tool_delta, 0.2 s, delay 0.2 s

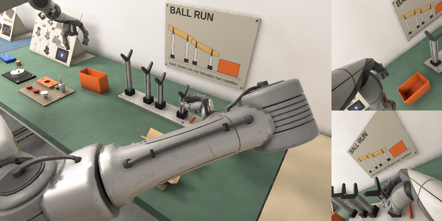R 83 502 756, -75 30 59, 62 0 79, 14, tips 16 37 133, 26 66 135, 8 67 134, -11 47 60. L -387 374 1014, -1 100 0, -59 0 -81, 69, tips 12 -8 134, 25 -94 135, 7 -94 135, -11 -44 71. Base. Camera 1387, 1 58 81, 100 -1 0

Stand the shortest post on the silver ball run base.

R492500502500500500486t494534484i497483493m498483492r500500500 L500500500500500500499t500500500i500500500m500500500r500500500 B500500500
